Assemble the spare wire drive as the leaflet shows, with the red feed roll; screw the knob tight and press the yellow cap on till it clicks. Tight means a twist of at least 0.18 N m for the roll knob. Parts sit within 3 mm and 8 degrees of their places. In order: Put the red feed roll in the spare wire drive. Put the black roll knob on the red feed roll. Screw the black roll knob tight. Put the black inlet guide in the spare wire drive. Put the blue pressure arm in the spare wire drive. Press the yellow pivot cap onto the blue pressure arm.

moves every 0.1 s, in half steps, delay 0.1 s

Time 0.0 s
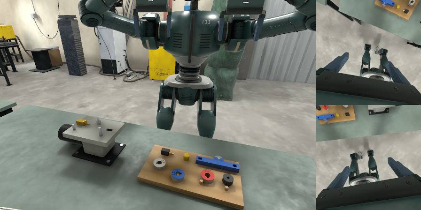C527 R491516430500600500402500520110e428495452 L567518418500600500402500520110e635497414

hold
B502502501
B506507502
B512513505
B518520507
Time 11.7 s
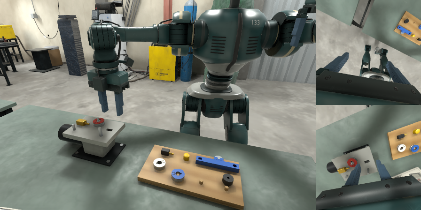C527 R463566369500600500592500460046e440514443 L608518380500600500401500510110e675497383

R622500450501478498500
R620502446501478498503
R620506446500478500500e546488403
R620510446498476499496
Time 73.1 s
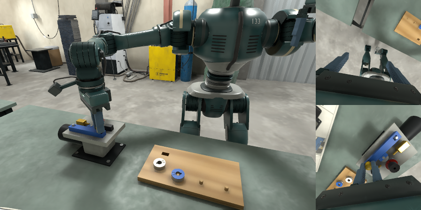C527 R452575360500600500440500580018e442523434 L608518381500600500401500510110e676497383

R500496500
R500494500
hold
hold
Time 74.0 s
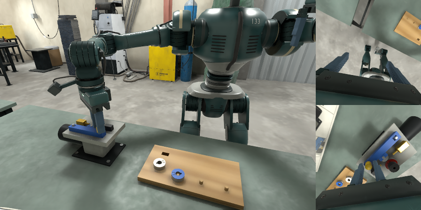C527 R452575360500600500440500580028e442523435 L608518380500600500401500510110e676497383

R500500500
R502484501
R500464503500500500532
R498436506
R494418511500500500540
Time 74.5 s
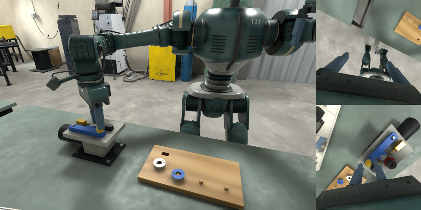C527 R452570360500600500440500580036e442522435 L608518380500600500401500510110e676497383

R488422521500500500535
R481442529
R482468524
R489486514
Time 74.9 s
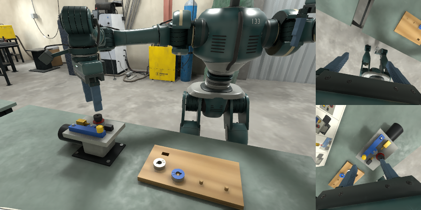C527 R449555365500600500440500580072e441519437 L608518380500600500401500510110e676497383

R496496505
hold
hold
hold
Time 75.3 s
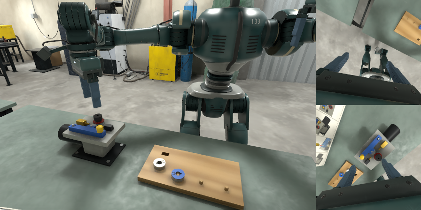C527 R448554366500600500440500580075e441518438 L608518380500600500401500510110e676497383

hold
hold
hold
hold
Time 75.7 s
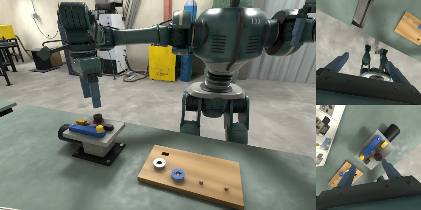C527 R448554366500600500440500580075e441518438 L608518380500600500401500510110e676497383

hold
hold
hold
hold
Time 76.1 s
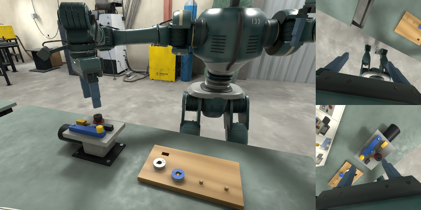C527 R448554366500600500440500580075e441518438 L608518380500600500401500510110e676497383

done
